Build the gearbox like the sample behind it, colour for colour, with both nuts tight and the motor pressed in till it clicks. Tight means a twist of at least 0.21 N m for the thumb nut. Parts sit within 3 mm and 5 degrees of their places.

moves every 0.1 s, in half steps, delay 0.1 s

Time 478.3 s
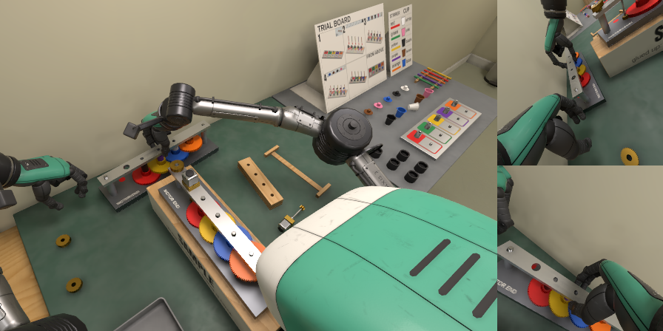C549 R452634377500600501430500572024t515527624i524566625m507566625r490543556l478542551e555594354 L408639339500600500440500420033t515478625i524430625m507429626r490460566l479461559e442611260

R501502498
R501502498
hold
hold
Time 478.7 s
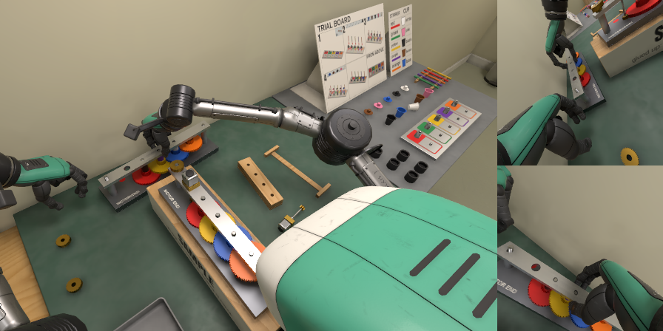C549 R452635378500600501430500572024t515527624i524566625m507566625r490543556l478542551e555595354 L408639339500600500440500420033t515478625i524430625m507429626r490460566l479461559e442611260

hold
R501500498
hold
R502502501499500502500
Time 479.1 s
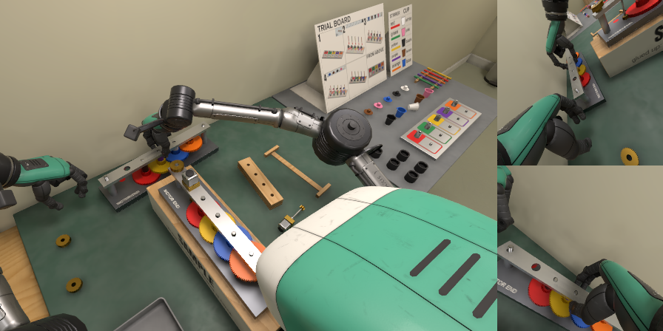C549 R452636377500600501430500572024t515527624i524566625m507566625r490543556l478542551e555595354 L408639339500600500440500420033t515478625i524430625m507429626r490460566l479461559e442611260

R502502501
R502502501497500500500
hold
R501498498499500502500
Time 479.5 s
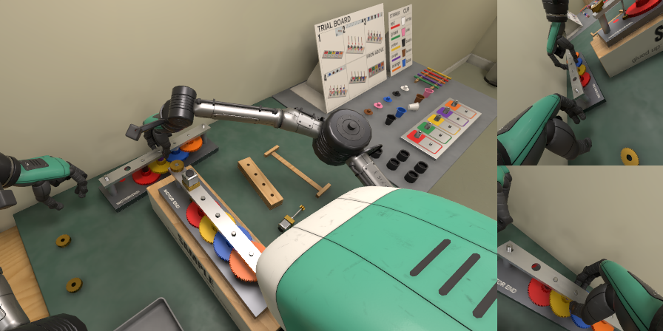C549 R452636378499600499430500572024t515527624i524566625m507566625r490543556l478542551e555596355 L408639339500600500440500420033t515478625i524430625m507429626r490460566l479461559e442611260

R501498498
hold
hold
hold
hold
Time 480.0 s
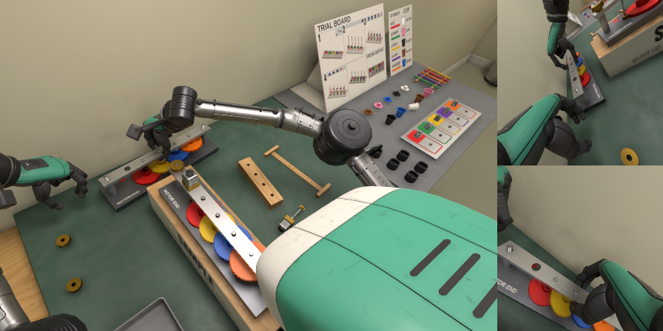C549 R452637378499600499430500572024t515527624i524566625m507566625r490543556l478542551e555596355 L408639339500600500440500420033t515478625i524430625m507429626r490460566l479461559e442611260

R501500498
Rt504527491
R500502500
hold
R501502498
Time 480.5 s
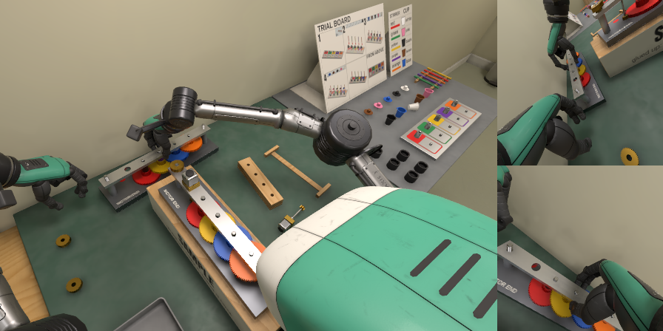C549 R452637378499600499430500571024t516527624i524566625m507566625r490543556l478542551e555596355 L408639339500600500440500420033t515478625i524430625m507429626r490460566l479461559e442611260

R501504498
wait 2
R500502500t502514496i499493498m499493497
R500500500t500499500i500499500m500499500
R500498500i500501500m500501500
Rt500499500i500502500m500502500
Rt500499500i500503500m500502500
